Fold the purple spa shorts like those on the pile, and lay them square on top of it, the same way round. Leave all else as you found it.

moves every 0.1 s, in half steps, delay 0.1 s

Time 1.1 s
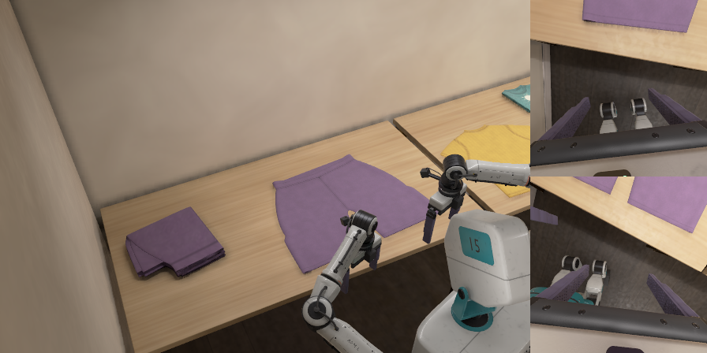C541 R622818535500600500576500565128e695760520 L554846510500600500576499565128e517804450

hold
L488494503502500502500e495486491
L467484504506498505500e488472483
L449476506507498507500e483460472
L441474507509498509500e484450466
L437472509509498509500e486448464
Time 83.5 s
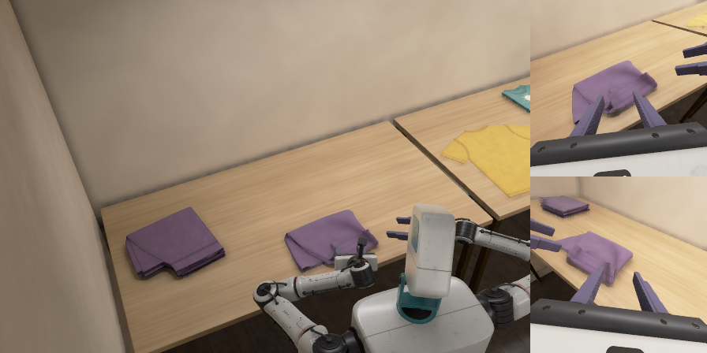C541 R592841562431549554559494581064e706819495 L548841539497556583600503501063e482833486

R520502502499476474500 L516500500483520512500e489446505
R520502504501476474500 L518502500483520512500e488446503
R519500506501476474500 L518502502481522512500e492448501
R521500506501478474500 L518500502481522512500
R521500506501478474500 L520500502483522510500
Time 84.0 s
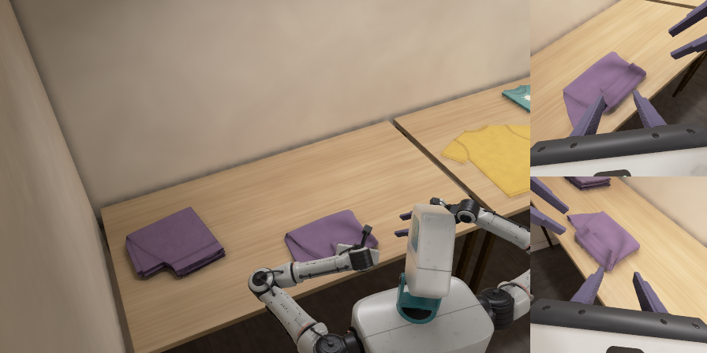C541 R597841563435566538537483591064e703818500 L553841539505570572597512481063e479818487

R521500508499478474500 L522500502483522510500
R521500506499478474500 L522500504483520512500
R521500506501478476500 L522500504483520512500
R523500507501478476500 L524500505483520510500
R523502507501478474500 L522500504483520510500
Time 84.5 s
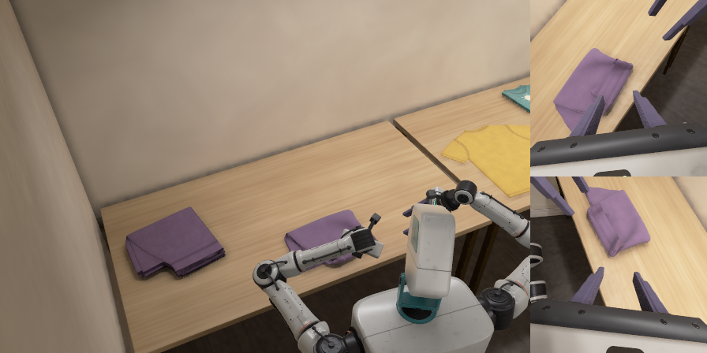C541 R603841565446580525511477597064e696817509 L559841540510582557590518459063e484813491

R523500509501478474500 L522502504483520510500
R523498509501480476500 L521502506483520510500
R521500508501480476500 L521500506485520510500
R519502508501480476500 L523502507485520510500
R521500508500480478500 L523502507485518510500e535470512
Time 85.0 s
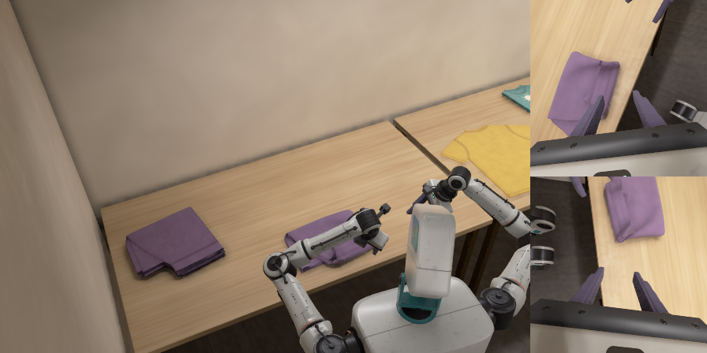C541 R610841567464592515483478596064e687813517 L566841542510592539576517438063e494808496

R521500508500480478500 L523500507485518510500e531456508
R521500508500482478500 L523498509487518511500
R521500510500482478500 L523500511487518511500
R521502510500482478500e483480510 L523500509485518508500
R519502508500482480500e487474507 L523498509487516509500
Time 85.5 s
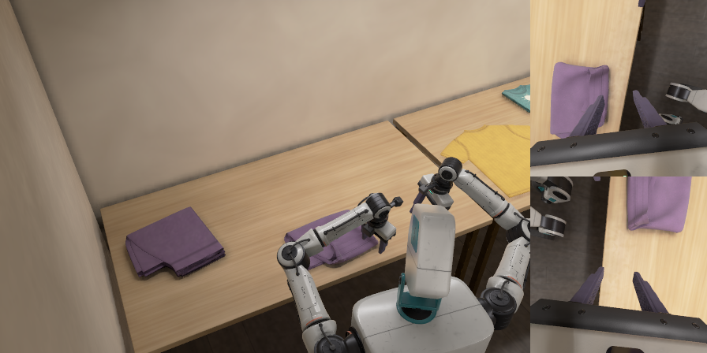C541 R615841569480597510463483591064e681810521 L572841544506597525564515425063e503802498

R519500508500482480500e487472507 L521500510487516509500e546478503
R517500508500484482500e485474504 L521502510489514509500e546474501
R509498505501490490500e492482501 L513498508493508505500e528482499
hold
hold
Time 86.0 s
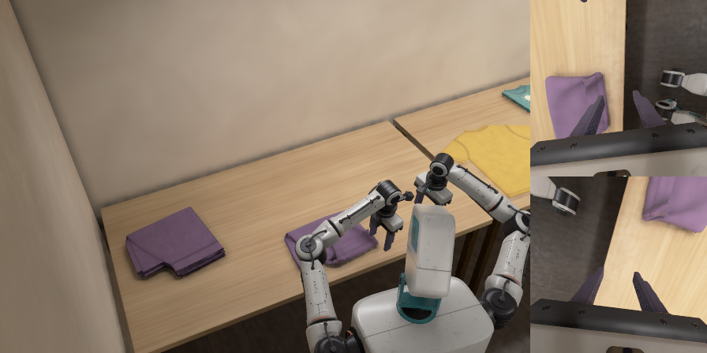C541 R620841571495600508448490585064e678803523 L577841546502599512552510415063e515796499

hold
hold
B500500505
B500500513
B500500522
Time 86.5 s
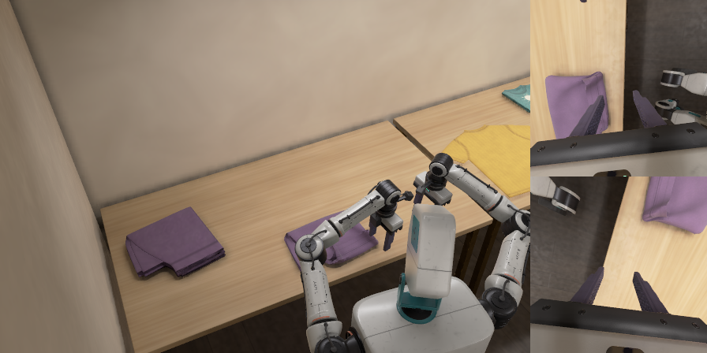C541 R617841572494599508446490584064e676804524 L575841546501599513554510416063e514796498

R498500500 B500500531
R498500500500500498500 L498500500 B500500539
B500500547
R498500502 B500500555
B500500561
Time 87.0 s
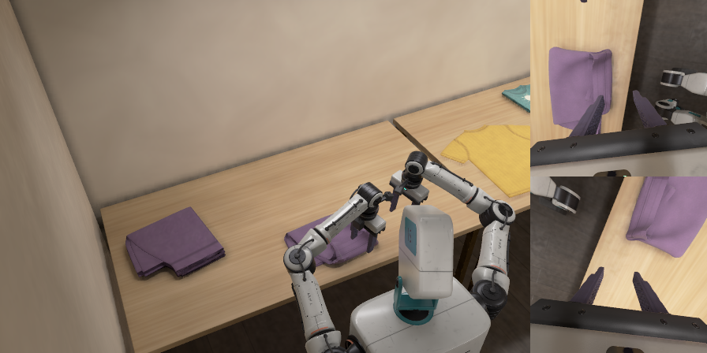C541 R597841575494600508435490576064e664803534 L559841544500599513565510424063e506796489

R498500500 B500500566
B500500571
B500500575
L498500498 B500500578
B500500579
